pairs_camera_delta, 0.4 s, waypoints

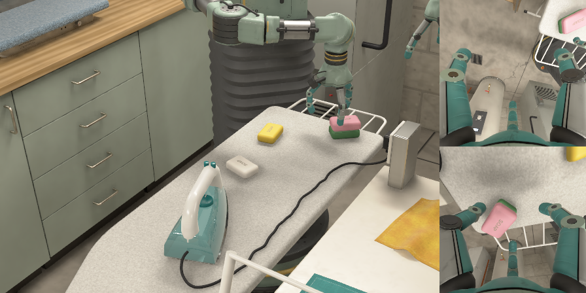R 314 -99 1767, 4 86 52, -20 -50 84, 100, tips 0 -58 147, 50 29 147, -50 29 146. L 573 -251 1668, 4 85 52, -99 12 -12, 142, tips 0 82 147, 71 -41 147, -71 -41 147. Camera 1799, -4 -85 -52

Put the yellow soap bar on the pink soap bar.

R: position x=-115 y=-10 z=-10 rotation rx=-0.8 ry=-24.7 rz=-14.7 grip=+1 thumb thumb_x=+0 thumb_y=-1 thumb_z=+0 index index_x=+0 index_y=+0 index_z=+0 middle middle_x=+0 middle_y=+0 middle_z=+0 | L: position x=+0 y=+0 z=+0
